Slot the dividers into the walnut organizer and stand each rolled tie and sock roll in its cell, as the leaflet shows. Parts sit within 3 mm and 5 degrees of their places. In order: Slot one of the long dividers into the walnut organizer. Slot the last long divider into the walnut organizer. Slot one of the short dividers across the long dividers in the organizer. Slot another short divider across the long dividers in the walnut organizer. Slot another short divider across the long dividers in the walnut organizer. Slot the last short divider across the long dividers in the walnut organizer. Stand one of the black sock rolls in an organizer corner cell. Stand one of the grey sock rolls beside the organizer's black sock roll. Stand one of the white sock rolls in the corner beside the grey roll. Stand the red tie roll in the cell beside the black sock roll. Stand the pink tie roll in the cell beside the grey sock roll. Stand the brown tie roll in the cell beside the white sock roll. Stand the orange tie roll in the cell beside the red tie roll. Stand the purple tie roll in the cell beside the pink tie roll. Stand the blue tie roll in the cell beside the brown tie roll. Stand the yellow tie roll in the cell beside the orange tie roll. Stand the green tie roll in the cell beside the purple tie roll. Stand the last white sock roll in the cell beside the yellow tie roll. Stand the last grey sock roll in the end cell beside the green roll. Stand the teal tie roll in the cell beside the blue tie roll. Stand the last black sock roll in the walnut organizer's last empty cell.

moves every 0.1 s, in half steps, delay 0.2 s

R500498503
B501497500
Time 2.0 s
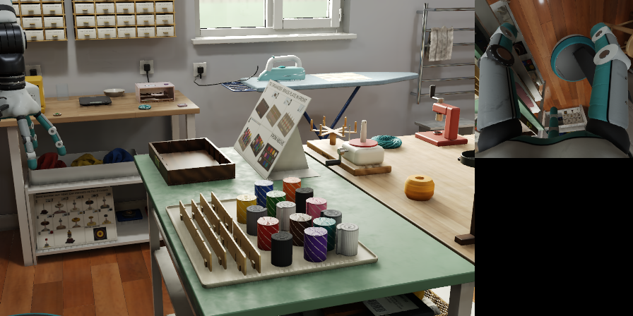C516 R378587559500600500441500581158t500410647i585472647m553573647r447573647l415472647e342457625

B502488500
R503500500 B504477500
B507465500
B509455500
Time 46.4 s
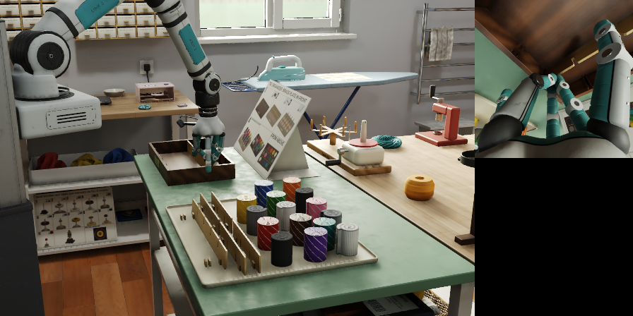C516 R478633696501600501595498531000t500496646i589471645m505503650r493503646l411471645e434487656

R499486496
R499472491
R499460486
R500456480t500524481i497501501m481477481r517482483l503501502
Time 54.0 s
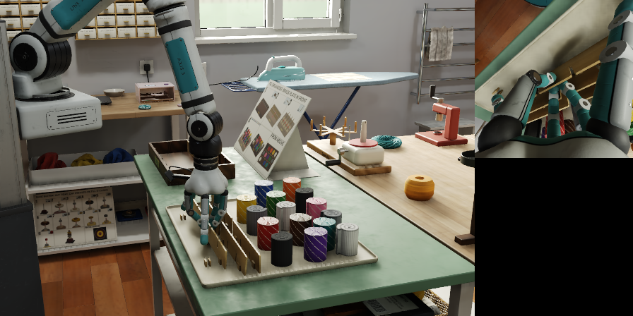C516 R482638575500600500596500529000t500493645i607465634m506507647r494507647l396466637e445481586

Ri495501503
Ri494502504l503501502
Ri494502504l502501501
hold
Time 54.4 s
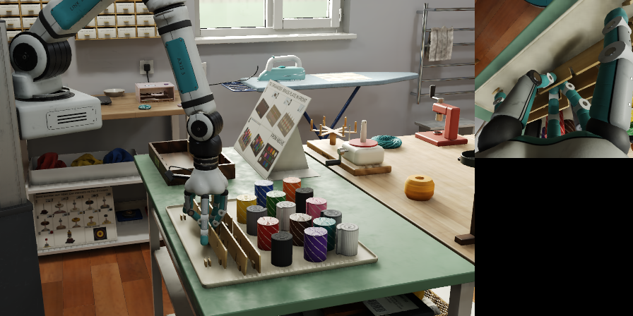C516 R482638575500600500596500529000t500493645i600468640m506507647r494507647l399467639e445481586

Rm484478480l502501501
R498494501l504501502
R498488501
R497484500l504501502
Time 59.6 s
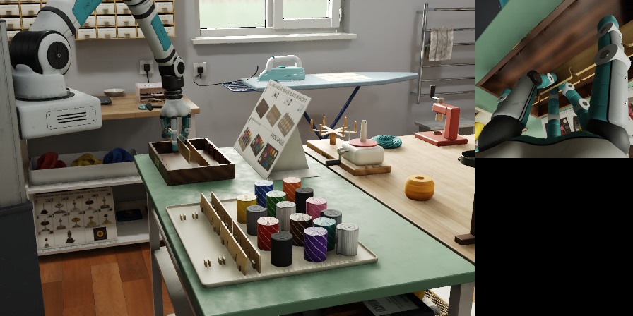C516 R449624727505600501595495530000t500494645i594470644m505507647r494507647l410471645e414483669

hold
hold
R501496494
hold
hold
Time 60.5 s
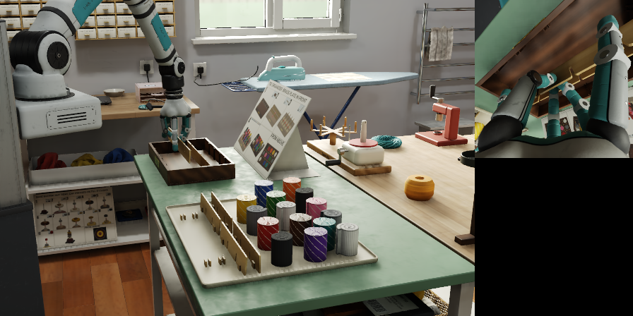C516 R450624726505600501595495530000t500494645i594470644m505507647r494507647l410471645e414483668

R498504497504500495500
R498506497504500495500
R498506497503500493500
R498502497
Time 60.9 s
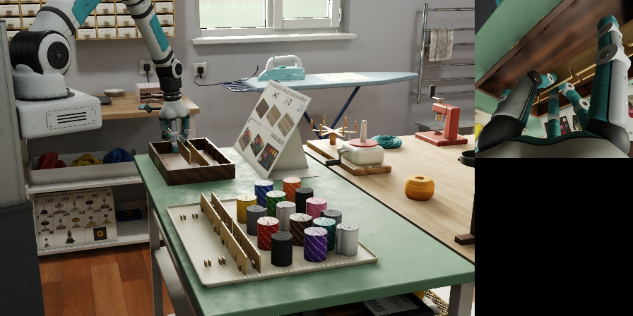C516 R449625726508600504595491531000t500494645i594470644m505507647r494507647l410471645e413483668

R499500498502500496500
R499500498
hold
hold
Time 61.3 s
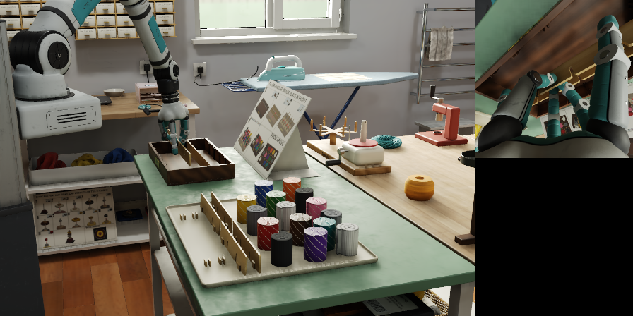C516 R449627726512599505594487531000t500494645i594470644m505507647r494507647l410471645e413483669

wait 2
R499498496
R499500496
R500502497
R500504497
R499504498t499525480r516482484
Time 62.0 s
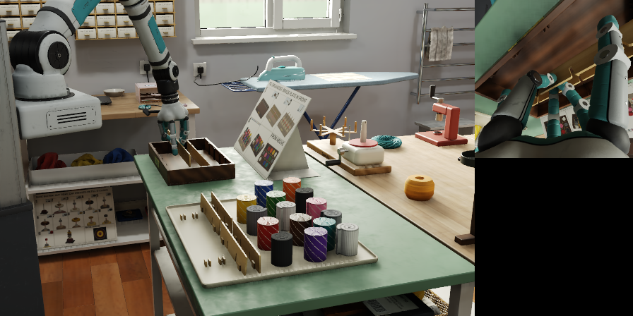C516 R449627726512599505594487531000t500494645i594470644m505507647r494507647l410471645e412483669

R499504498t499525480
R499502498t499525480
R500502497t499525480
R500504497t499525480
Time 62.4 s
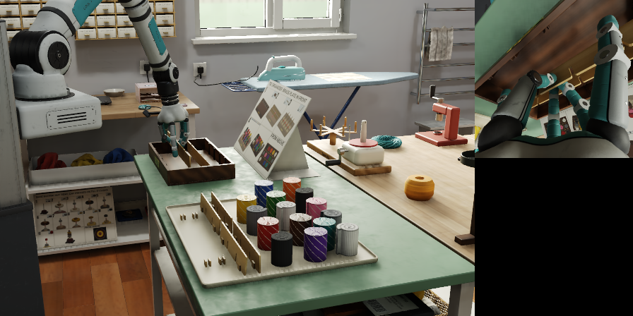C516 R449628726512599505594487531000t500494645i594470644m505507647r494507647l410471645e413484670

R500504497t499525480
R499504498t499525480
R499502498t499525480
Rt499525480m483476478
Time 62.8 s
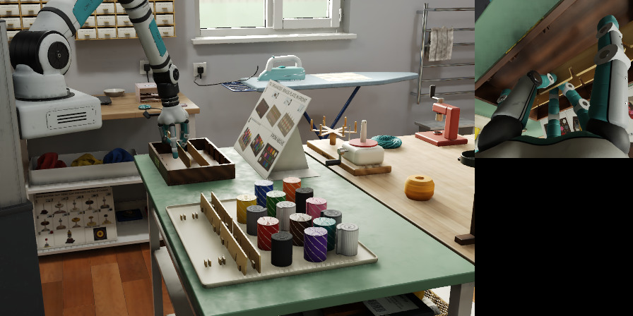C516 R449630726512599505594487531000t500494645i594470644m505507647r494507648l410471645e413484670

Rt499525480
Rt499525480
Rt498525480
Rt498525480
Rt498525480
Rt498525480
Rt498525480
R500498497t498525480
R499498496t498525480
Rt498525480
R499498496497500500500t498525480
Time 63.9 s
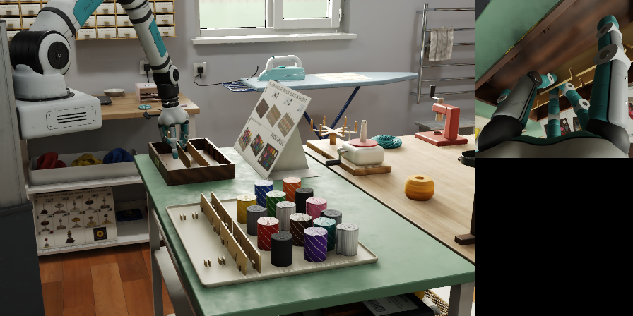C516 R449630726512599505594487531000t500494645i594470644m505507647r494507648l410471645e413485670

Rt498525480
R499498498497500500500t498525480
R499498498497500500500t498525480
R499500498497500500500t498525480
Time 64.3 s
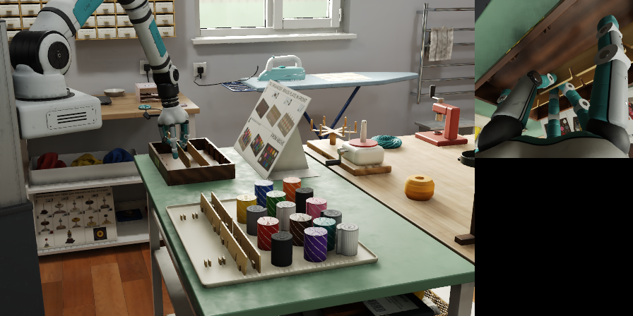C516 R449630726512599504594487531000t500494645i594470644m505507647r494508648l410471645e413485670

R499498498497500500500t498525480
R497498500496500498500t498525480
Rt498525480
Rt498525480
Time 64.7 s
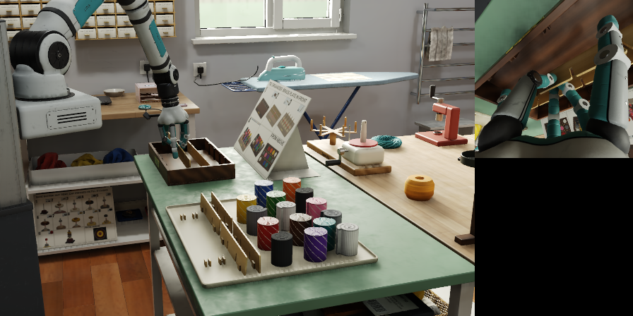C516 R449630726513599502594487531000t500494645i594470644m505507647r494508648l410471645e413486671

Rt498525480
Rt498525480
Rt498525480
Rt498525480
Rt498525480
Rt498525480
Rt498525480
R499498496t498525480
Rt498525481
R501498494498500501500t498525481m482476478
R499500496497500500500t498525481
R499500498497500500500t498525480
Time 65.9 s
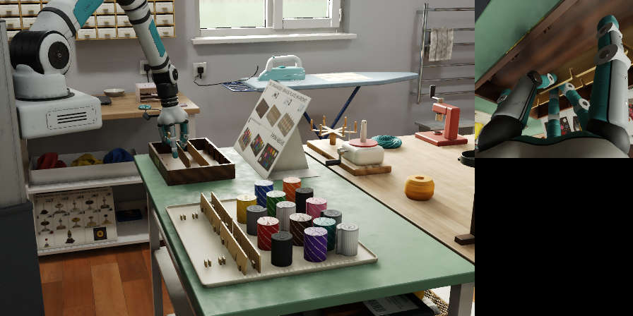C516 R449630726513599501594487531000t500494645i594470644m505507647r494508648l410471645e413486671

R499498498497500500500t498524480
R499496498497500500500t498524480m482475477
R499496498497500500500t498524480
R499498498497500500500t498524480
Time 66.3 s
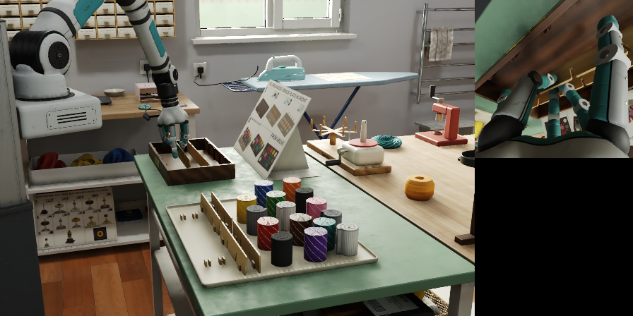C516 R449630726514599499594487531000t500495645i594470644m505508647r494508648l410471645e413486672

Rt498524480
Rt498524480
Rt498524480
Rt498524481
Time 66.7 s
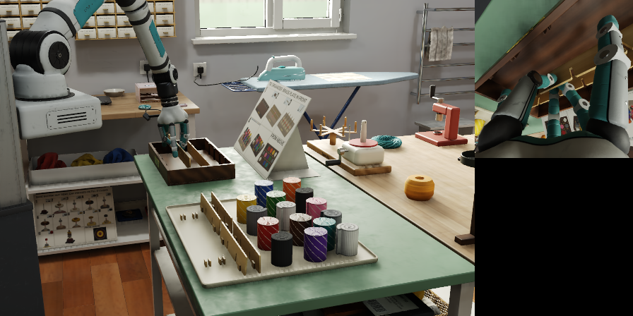C516 R449630726514599498594488531000t500495645i594470644m505508647r494508648l410471645e412487672

Rt498524481
Rt498524481
Rt498524481
Rt498524481
Rt499513491m490486490r508490493
Rt500500499m500499500r500499500
Rt500499500m500501500r500501500
hold
Rt500501499m500500499r500500499
Rt500500499m500500499r500500499
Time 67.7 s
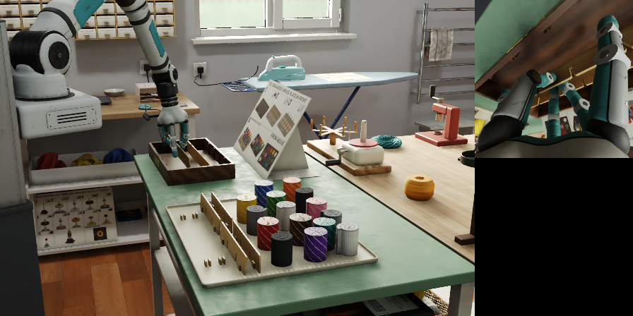C516 R449630726514599497594488531005t500492646i594470644m506509648r493509649l410471645e412487672

Rt500496499i501500499m502503499r498503499l498500499
Rt500492500i510497493m503504499r498504499l488496493
Rt500492501i511496492m502503499r498503499l484495490
Rt500496502i512496491l485495490
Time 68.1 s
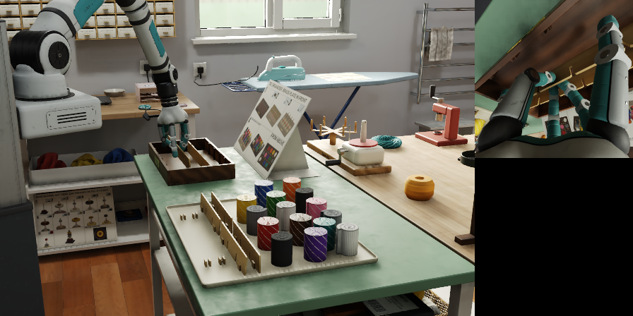C516 R449630726514599497594488531009t500490645i594470643m508511647r492511648l409471645e412487672

Ri511496492l488496491
Rl492497493
Ri505498496
hold
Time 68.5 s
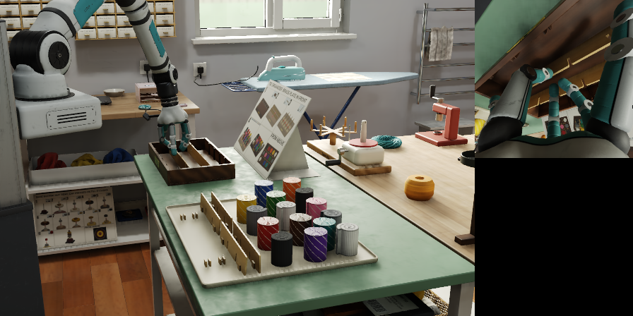C516 R449630726514599497594488531017t500484647i609465632m509513647r490513647l391464632e412487672

Ri501500499
hold
Rl497499498
Ri503499497r500499500
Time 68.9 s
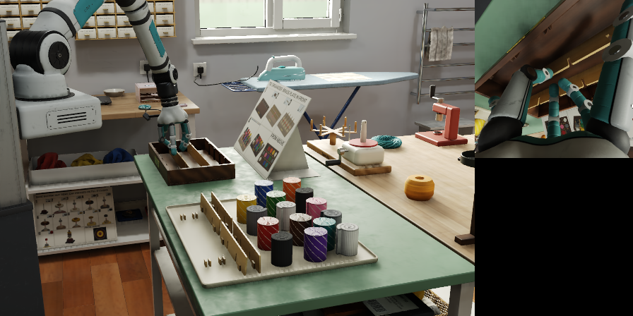C516 R449630726514599497594488531017t500484647i612464630m509513647r490513647l391464633e412487672

Rl497499497
R501488492
R504470482i502499498
R508458470l499500499
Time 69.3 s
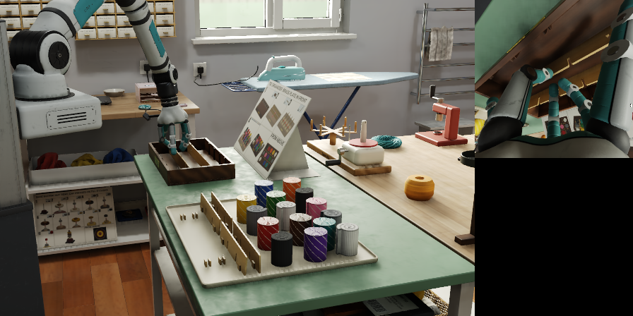C516 R449630726514599497594488531016t500484647i612464630m509513647r490513647l388463630e412487672

R512460452501500502500
R516468437501500504500
R517478428
R521484423501502504500
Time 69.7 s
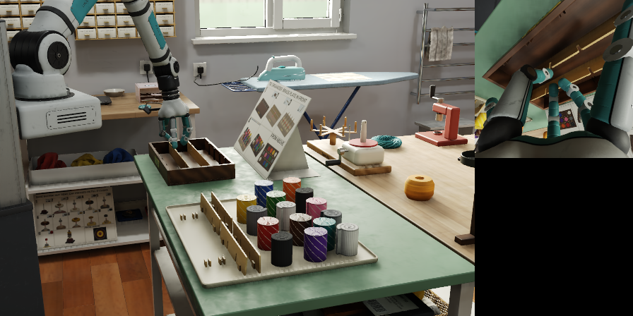C516 R451623718513599498594488531016t500484647i613463629m509513647r490513647l388463629e412480667

R521488416501502504500
R522490410501502504500
R521490406
R523492405501500504500
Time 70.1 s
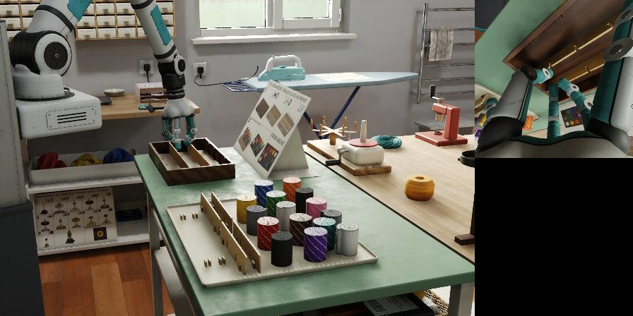C516 R456620701510600499595491531016t500484647i613463629m509513647r490512647l387463629e415473657

R521494403501500504500
R523494402501502504500
R520494402
R523494405500502503500
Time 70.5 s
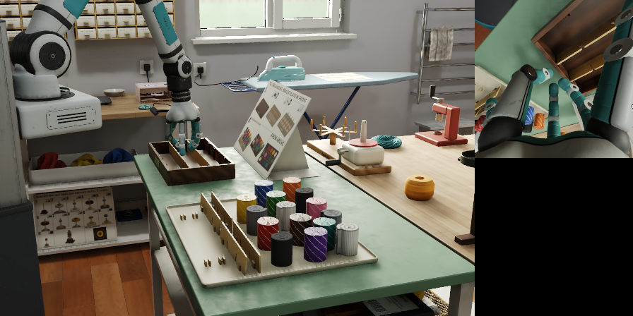C516 R461619681507600499595494530016t500484647i613463629m509513647r490512647l387463629e419468647

R522498408499502506500
R522500408
R521500406500500503500
R521500406501500504500
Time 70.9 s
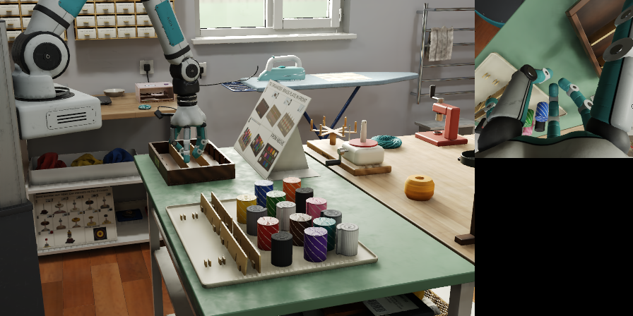C516 R466618661503600500596497529016t500484647i613463629m509513647r490512647l387463629e423466636

R521502406501502504500
R523502405500502503500
R521504406
R520506409
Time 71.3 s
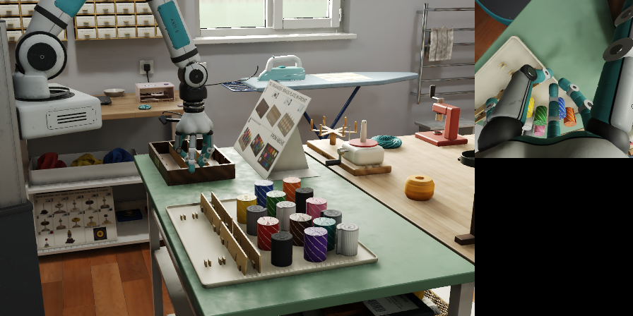C516 R471619641500600501596500528016t500484647i613463629m509513647r490512647l387463629e427465626

R519508410
R520510414
R520512419
R519516427
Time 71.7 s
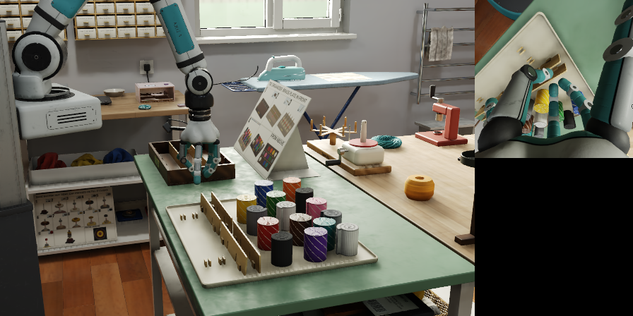C516 R476620621500600501596500528016t500484647i613463629m509513647r490512647l387463629e431466616

R514524438
R512528452
R508530467
R505522479
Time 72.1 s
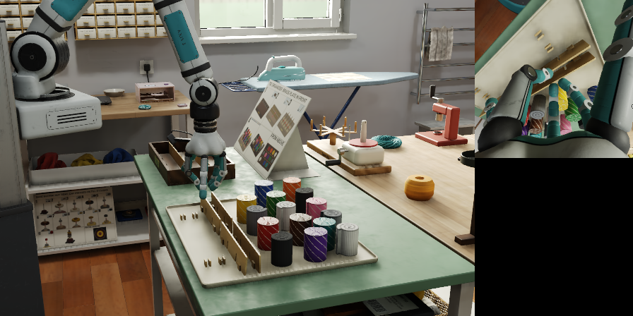C516 R480625607500600501596500528016t500484647i613463629m509513647r490512647l387463629e436469607

R501510492
hold
hold
hold
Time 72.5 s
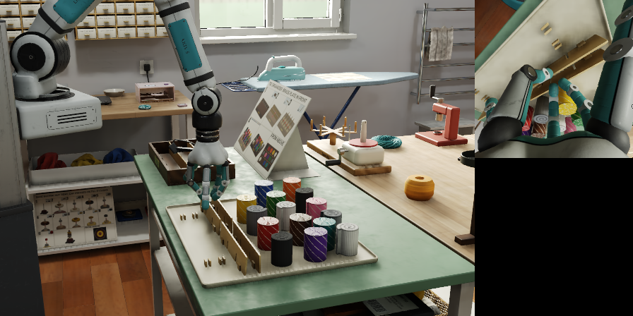C516 R482629603500600500596500528016t500484647i613463629m509513647r490512647l387463629e440473604

hold
hold
R497498502
hold
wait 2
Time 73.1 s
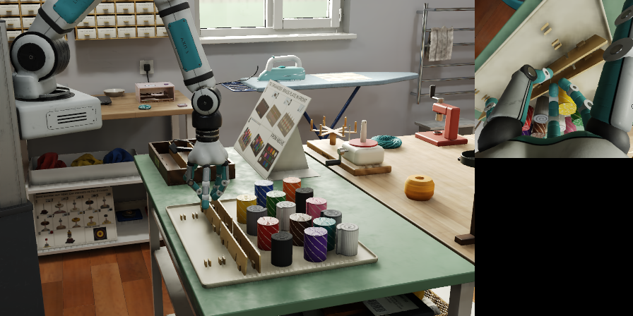C516 R481629603500600500596500528016t500484647i613463629m509513647r490512647l387463629e440473605

R499500498t500502499m499499499r501499499
R499504498t500505498i498501501m497496498r504496498l502501502
R499508498t500501499i499500500m500499499r501499499l500500501
R500508500t500504498i499501501m498497498r503497498l502501502
R500508500t500507496i498501502m496494497r504494496l506502505
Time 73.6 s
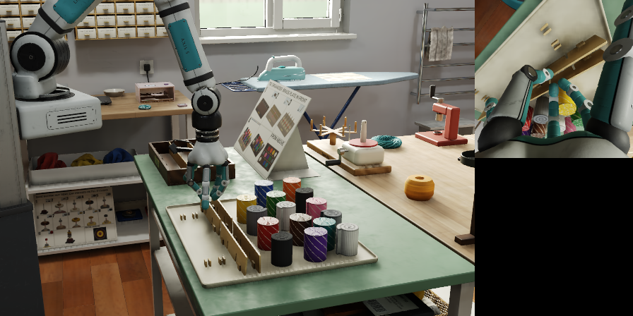C516 R481629603500600500596500528013t500486646i612463629m508512646r492511646l388463629e440473605

R500510500t500510494i496502503m495493495r506492495l507502506
R499512498t500507496i495502504m495494496r505494496l506502505
R497510500t500502499i495502504m496497498r504497498l503501502
R498508501t500501500i497500502m497499499r503499499l502501502
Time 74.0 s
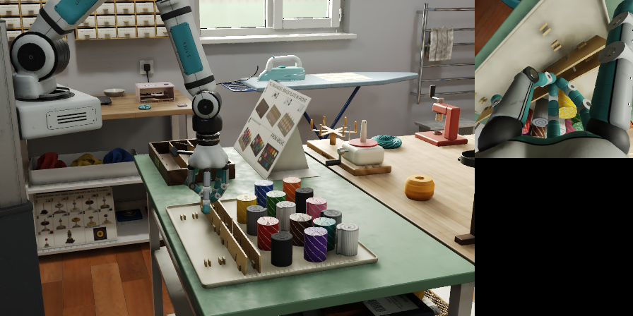C516 R482632603500600500596500528001t500493642i607465635m507507643r494506643l395466636e442475605

R498510501t500492505i509497492m502505503r498506503l492497493
R497510500
R497498500i510497492
Rm502506504r497508504l493498494
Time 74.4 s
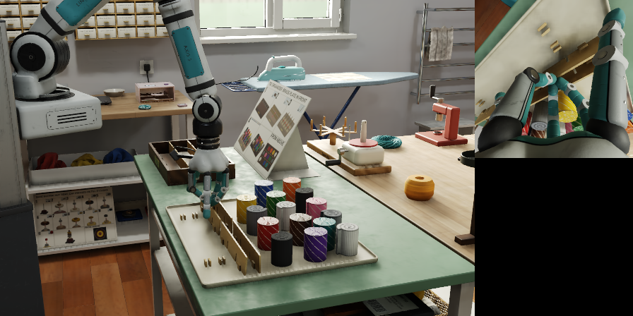C516 R482634603500600500596500528001t500492643i601467639m507506643r494505643l398467639e444477605

hold
Ri504499496m500501501r499501501
Ri503499497r500499500
Ri503499497
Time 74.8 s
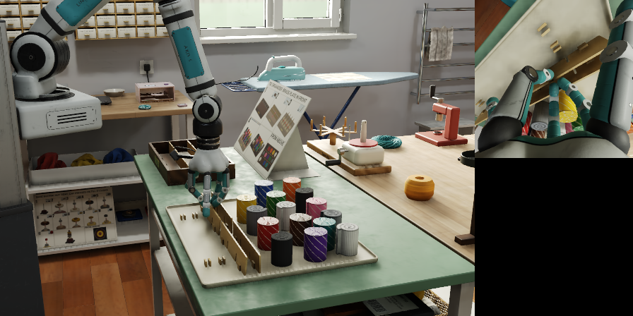C516 R482634604500600500596500528013t500486647i610465632m509512647r491512647l388463630e444477605

R496498498
R496502498
R497504500i503499497
R500506500
R500506500
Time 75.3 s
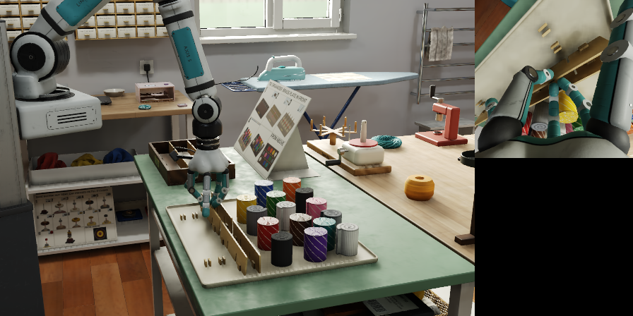C516 R482634603500600500596500528013t500486647i611464631m509512647r491512647l387463629e444477605

R499508498
R499508498
R497508500
R497506500
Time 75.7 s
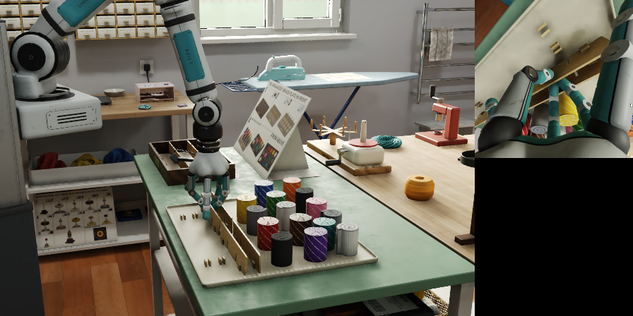C516 R482636603500600500596500528013t500486647i611464631m509512647r491512647l387463629e445478605

hold
R499500498
hold
hold
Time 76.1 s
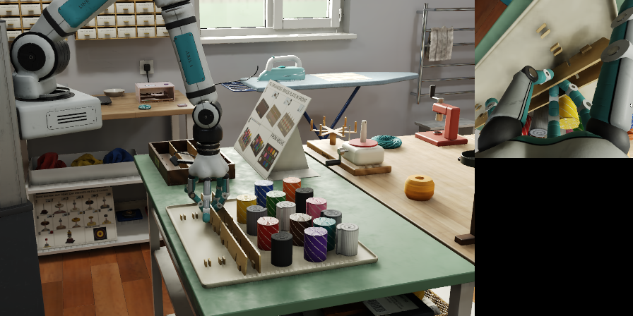C516 R482638603500600500596500528013t500486647i611464631m509512647r491512647l387463629e446479605

Rt500501500i501499499m499498500r501499500
Rt500505500m497495500r503496500
Rm496495500
Rt500505500i501500499m496495499r503495500
Rt500505500m495494501r504495501
Rt500500499m498498499r505494501
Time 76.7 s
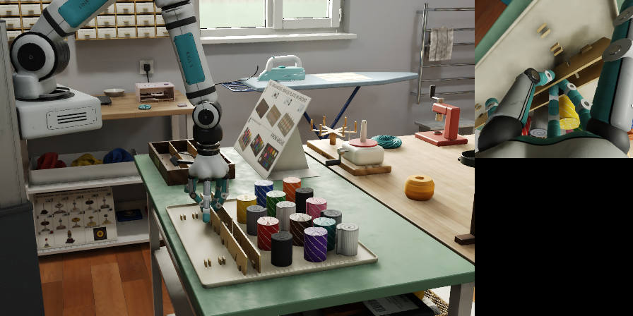C516 R482638603500600500596500528006t500490647i612463630m507509648r493509647l387463629e446479604

Rt500510493i500500499m493491492r507492493l502500501
Rt500520485i498501502m487483484r513484484l504501504
Rt500528478i495502504m482478478r516479477l506502505
Rt500526480i494502505m483479480r516480479l506502505
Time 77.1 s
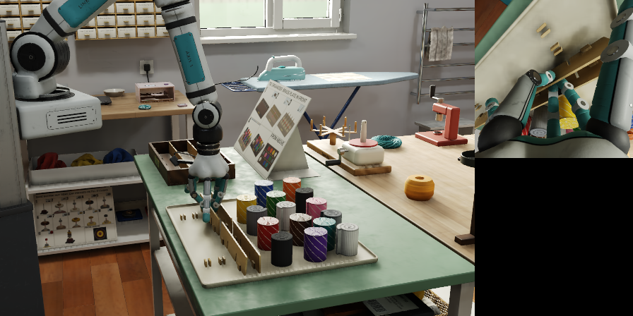C516 R482638603500600500596500528003t500490647i611464631m506506649r494506650l388463630e446479604

Rt500525481i494502505m484478480r516480480l506502505
Ri494502505r516480481l506502505
Rl506502504
Rl506502504
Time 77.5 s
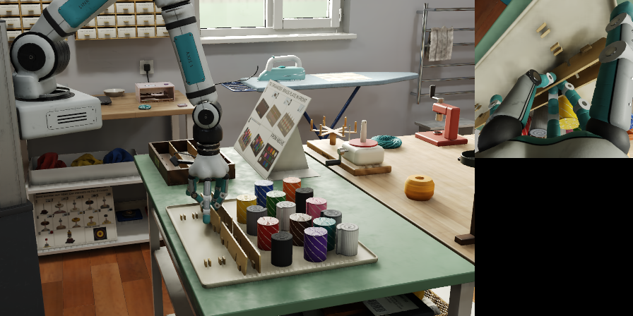C516 R482638603500600500596500528000t500493645i604466637m505506647r494506647l394465635e446479604

Rl506502504
Rl507502504
hold
hold
